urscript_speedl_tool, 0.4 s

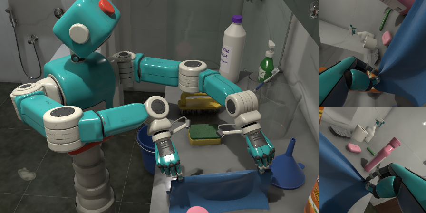R 45 552 497, 26 94 -20, 13 -24 -96, 0, tips 10 25 81, 13 34 82, 5 30 42, -7 29 37, -14 27 34. L 242 553 521, 28 94 -20, -13 25 96, 0, tips 10 -25 81, 11 -35 82, 4 -29 42, -7 -28 37, -14 -28 33. Camera 654, 0 58 82, 100 -1 0

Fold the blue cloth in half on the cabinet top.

speedl(in_tool([0.005, 0.006, -0.054, -0.18, 0.07, -0.22]), a=5) # right
rq_move(255) # right
set_thumb([0.000, 0.000, 0.000]) # right
set_index([0.000, 0.000, 0.000]) # right
set_middle([0.000, 0.000, 0.000]) # right
set_ring([0.000, 0.000, 0.000]) # right
set_little([0.000, 0.000, 0.000]) # right
speedl(in_tool([-0.009, 0.032, -0.069, 0.19, 0.02, -0.22]), a=5) # left
rq_move(255) # left
set_thumb([0.000, 0.000, 0.000]) # left
set_index([0.000, 0.000, 0.000]) # left
set_middle([0.000, 0.000, 0.000]) # left
set_ring([0.000, 0.000, 0.000]) # left
set_little([0.000, 0.000, 0.000]) # left
